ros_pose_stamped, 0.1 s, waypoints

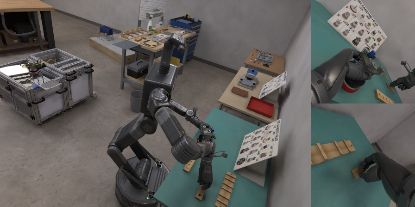R 376 -379 860, 0 -1 -100, 18 -98 0, 5, tips 15 38 124, 24 59 126, 6 58 126, -9 40 59, -23 41 54. L 380 18 897, 16 -98 -8, -99 -16 0, 58, tips 18 -15 128, 26 -90 128, 3 -87 131, -13 -118 118, -31 -109 99. Base. Camera 105 -1127 1840, -9 82 -56, 97 21 14
right_pose: {position: {x: 0.3755, y: -0.3794, z: 0.8597}, orientation: {x: 0.996, y: 0.093, z: -0.003, w: 0.003}}
right_gripper: {position: 0.0054}
right_thumb: {thumb_x: 0.0152, thumb_y: 0.0376, thumb_z: 0.1243}
right_index: {index_x: 0.0244, index_y: 0.0585, index_z: 0.1260}
right_middle: {middle_x: 0.0059, middle_y: 0.0575, middle_z: 0.1261}
right_ring: {ring_x: -0.0094, ring_y: 0.0399, ring_z: 0.0592}
right_little: {little_x: -0.0226, little_y: 0.0411, little_z: 0.0537}
left_pose: {position: {x: 0.3799, y: 0.0177, z: 0.8966}, orientation: {x: 0.561, y: -0.476, z: 0.517, w: 0.438}}
left_gripper: {position: 0.0585}
left_thumb: {thumb_x: 0.0178, thumb_y: -0.0150, thumb_z: 0.1279}
left_index: {index_x: 0.0263, index_y: -0.0904, index_z: 0.1280}
left_middle: {middle_x: 0.0027, middle_y: -0.0866, middle_z: 0.1306}
left_ring: {ring_x: -0.0134, ring_y: -0.1183, ring_z: 0.1176}
left_little: {little_x: -0.0307, little_y: -0.1088, little_z: 0.0994}
base: {forward: 0.0000, left: 0.0000, turn_left: 0.000}

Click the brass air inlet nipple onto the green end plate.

right_pose: {position: {x: 0.3707, y: -0.3088, z: 0.8897}, orientation: {x: 0.999, y: -0.048, z: -0.001, w: 0.001}}
right_gripper: {position: 0.0000}
right_thumb: {thumb_x: 0.0153, thumb_y: 0.0397, thumb_z: 0.1235}
right_index: {index_x: 0.0231, index_y: 0.0552, index_z: 0.1247}
right_middle: {middle_x: 0.0067, middle_y: 0.0546, middle_z: 0.1251}
right_ring: {ring_x: -0.0098, ring_y: 0.0414, ring_z: 0.0608}
right_little: {little_x: -0.0209, little_y: 0.0404, little_z: 0.0554}
left_pose: {position: {x: 0.3799, y: 0.0181, z: 0.8967}, orientation: {x: 0.563, y: -0.475, z: 0.515, w: 0.438}}
left_gripper: {position: 0.0427}
left_thumb: {thumb_x: 0.0196, thumb_y: -0.0492, thumb_z: 0.1226}
left_index: {index_x: 0.0255, index_y: -0.0757, index_z: 0.1291}
left_middle: {middle_x: 0.0033, middle_y: -0.0708, middle_z: 0.1284}
left_ring: {ring_x: -0.0135, ring_y: -0.1185, ring_z: 0.1175}
left_little: {little_x: -0.0311, little_y: -0.1100, little_z: 0.0984}
base: {forward: 0.0001, left: 0.0000, turn_left: 0.000}
